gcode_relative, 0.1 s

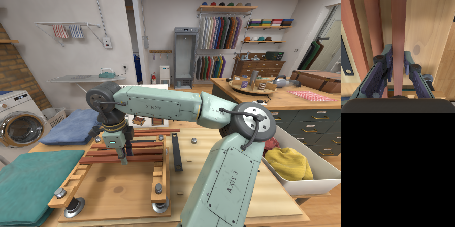R 560 48 144, 0 1 -100, -96 27 0, 19. Base. Camera 241 -28 510, 81 -26 -52, -31 -95 0

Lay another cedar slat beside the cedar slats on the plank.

G91 G1 X-0.1 Y-0.6 Z-1.8 A0.0 B0.0 C0.0 S0.0
